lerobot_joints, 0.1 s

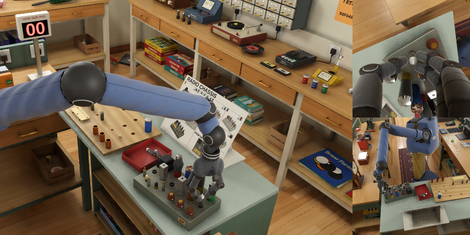R joints 34 129 -79 81 -57 38 -48, 78 -1063 111, -1 3 -100, -26 96 4, 15, tips 0 -19 175, 15 18 177, -15 19 177. Torso joints 606. Base. Camera -1025 -982 1127, 85 3 -53, 8 -99 6
{"j1.pos": 33.8, "j2.pos": 128.8, "j3.pos": -79.2, "j4.pos": 81.4, "j5.pos": -57.5, "j6.pos": 38.2, "j7.pos": -48.4, "grip.pos": 10, "thumb_x.pos": 0.0, "thumb_y.pos": -19.0, "thumb_z.pos": 174.9, "index_x.pos": 15.2, "index_y.pos": 18.4, "index_z.pos": 176.8, "middle_x.pos": -15.2, "middle_y.pos": 18.5, "middle_z.pos": 176.9, "t1.pos": 605.6, "forward.pos": 0.0, "left.pos": 0.0, "turn_left.pos": 0.0}

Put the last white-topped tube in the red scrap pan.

{"j1.pos": 34.3, "j2.pos": 128.5, "j3.pos": -79.7, "j4.pos": 81.7, "j5.pos": -56.9, "j6.pos": 37.5, "j7.pos": -48.0, "grip.pos": 4, "thumb_x.pos": 0.0, "thumb_y.pos": -16.3, "thumb_z.pos": 174.3, "index_x.pos": 15.2, "index_y.pos": 16.2, "index_z.pos": 176.2, "middle_x.pos": -15.2, "middle_y.pos": 16.3, "middle_z.pos": 176.4, "t1.pos": 605.7, "forward.pos": 0.0, "left.pos": 0.0, "turn_left.pos": 0.0}
